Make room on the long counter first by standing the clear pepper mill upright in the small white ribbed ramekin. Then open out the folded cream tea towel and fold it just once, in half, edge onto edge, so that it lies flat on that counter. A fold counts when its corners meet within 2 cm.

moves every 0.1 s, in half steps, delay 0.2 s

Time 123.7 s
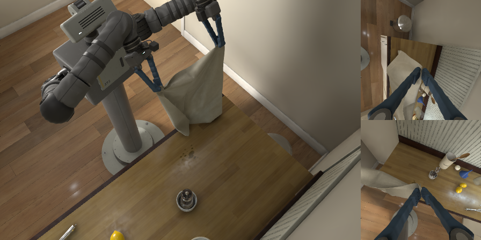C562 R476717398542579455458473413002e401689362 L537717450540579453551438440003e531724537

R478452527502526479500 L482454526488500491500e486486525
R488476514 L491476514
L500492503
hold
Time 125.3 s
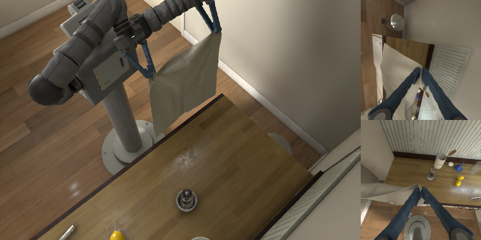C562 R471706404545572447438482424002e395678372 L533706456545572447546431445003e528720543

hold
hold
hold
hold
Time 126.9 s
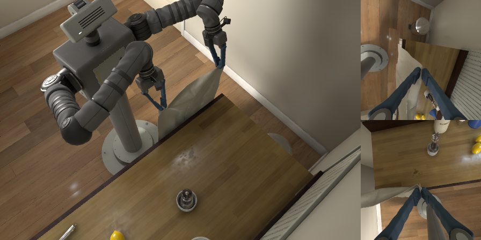C562 R479751394524593471423500436002e411709352 L541751446524593472560463429003e533732536

R553606435513500510500 L558604431512500509500e520544430
R553606435513500510500 L558604431512500509500
R556602435513500510500 L560602430512500509500
R557600432512500509500e516576491 L562600426512500509500
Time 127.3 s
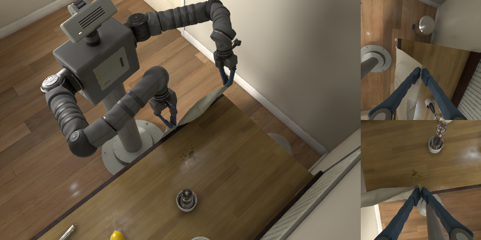C562 R488768383517596479423500436002e413723346 L551768434517596479562473426003e537739526

R560594427509500506500 L567596422505500504500
R565590423507500502500 L569590418499500498500
R569582418 L572582416490500490500
R572578416499500498500 L575576411485500486500
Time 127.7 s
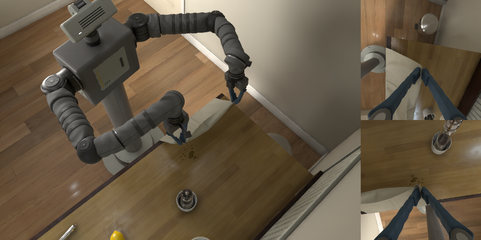C562 R498785372511598486423500436002e416736345 L562785422512598486563481425003e539745512

R574574412 L579572408481500484500
R575572411495500496500 L582570406480500483500
R575566411 L580566407480500483500
R574562412495498494500 L577562407478500481500e483558438
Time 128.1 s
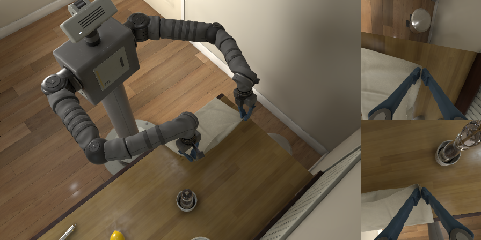C562 R510799357511598486423500436002e421744347 L574799407518596479562472427003e538753500

R572556416490498490500 L574554412476500478500e482558446
R570548420484500485500 L570546417472500476500e481560459
R566538425475500476500 L567536422468500471500
R563528427468500471500 L565526426463500468500
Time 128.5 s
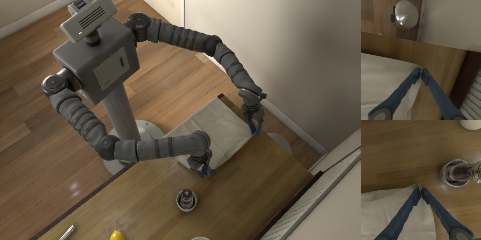C562 R522810343513598484423500436002e429750353 L587809392527591468558458430003e536762489

R560522430463500468500e492530493 L560520430459500466500
R559516433462500466500e492520493 L558514434459500466500
R559514435460500467500e494512495 L556512435459500466500
R557512437463500468500e499508498 L555510433459500466500
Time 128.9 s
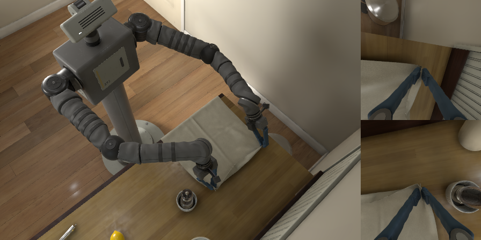C562 R532815331527591467423500436002e431756355 L597815379541577451550437441003e533771485

R554510439463500468500e501510502 L553508437459500466500
R553510440463498468500e504512505 L551508441459500466500
R549510445462498466500e506514508 L547508447467500472500
R545508451462498466500e511512514 L541512451477498480500
